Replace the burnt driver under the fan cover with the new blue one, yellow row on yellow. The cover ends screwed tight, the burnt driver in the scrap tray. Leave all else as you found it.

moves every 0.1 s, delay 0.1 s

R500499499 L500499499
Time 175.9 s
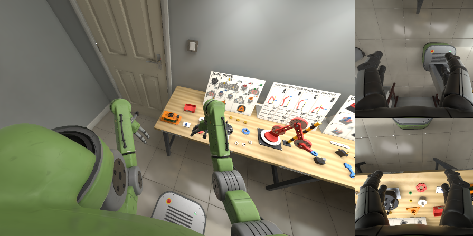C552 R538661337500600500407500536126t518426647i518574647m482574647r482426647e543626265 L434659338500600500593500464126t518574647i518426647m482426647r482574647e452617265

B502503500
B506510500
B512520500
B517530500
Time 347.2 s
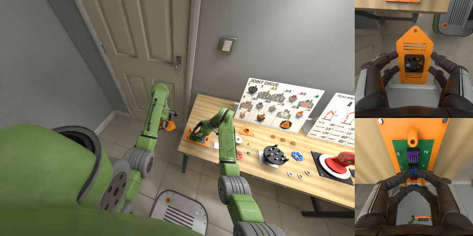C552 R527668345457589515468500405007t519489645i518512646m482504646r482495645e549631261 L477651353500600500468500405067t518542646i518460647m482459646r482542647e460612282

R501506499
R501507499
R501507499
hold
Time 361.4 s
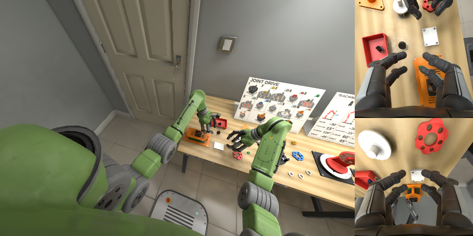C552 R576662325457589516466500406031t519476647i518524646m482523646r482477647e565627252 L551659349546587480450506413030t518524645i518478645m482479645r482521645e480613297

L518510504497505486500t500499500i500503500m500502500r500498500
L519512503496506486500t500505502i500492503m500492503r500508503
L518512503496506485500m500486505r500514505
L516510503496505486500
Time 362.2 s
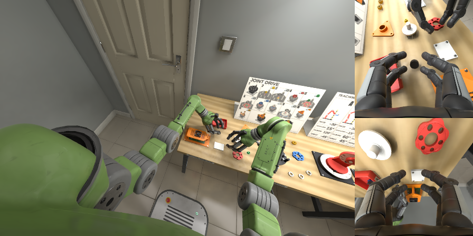C552 R576662325457589515466500406031t519476647i518524646m482523646r482477647e565627251 L564666351568565465443516419031t518523646i518477647m482477647r482523647e483614307

L499499499
hold
L500501499
L502502497
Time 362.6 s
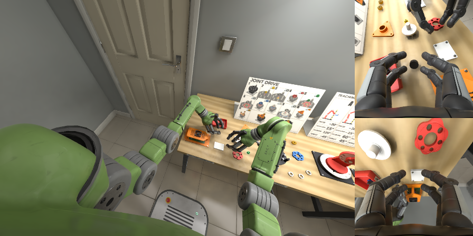C552 R576662325457589516466500406031t519476647i518524646m482523646r482477647e565627252 L564666351568565465443516419031t518523646i518477647m482477647r482523647e483614307

L504504496
L504505497
L504505497
L503503497
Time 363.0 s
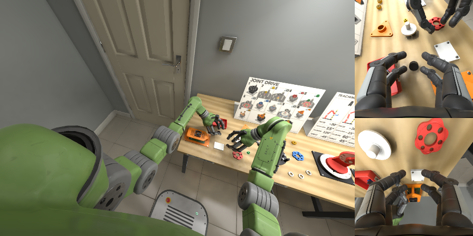C552 R576662325457589516466500406031t519476647i518524646m482523646r482477647e565627252 L566668350568565465443516419031t518523646i518477647m482477647r482523647e484615307

L503502498
L502502498
L501502497
hold
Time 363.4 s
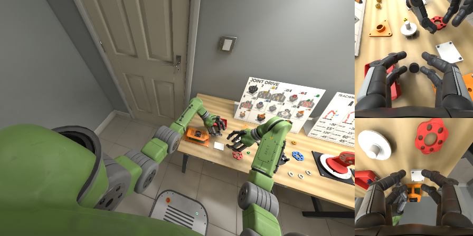C552 R576662325457589515466500406031t519476647i518524646m482523646r482477647e565627252 L567669349568565465443516419031t518523646i518477647m482477647r482523647e485615307

L500499499
hold
hold
Lt500495500i500505500m500505500r500495500
hold
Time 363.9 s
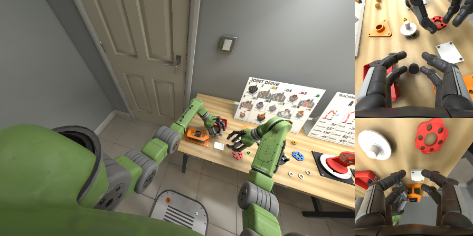C552 R576662325457589515466500406031t519476647i518524646m482523646r482477647e565627252 L568670349568565465443516419031t518523646i518477647m482477647r482523647e485615306

L499498499t500495500i500505500m500505500r500495500
Lt500495500i500505500m500505500r500495500
Lt500495500i500505500m500501500r500500499
Lt500495500i500505500m500500499r500500499
